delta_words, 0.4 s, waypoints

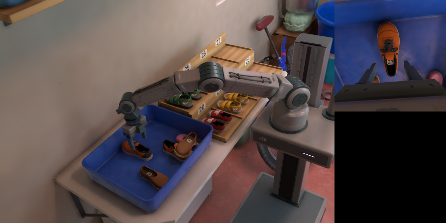R -252 987 1073, 0 100 0, 60 0 80, 71. Base. Camera 1076, -7 61 79, 99 12 0

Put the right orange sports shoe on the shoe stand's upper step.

R down 67 away 1 tipaway 0 B500500500
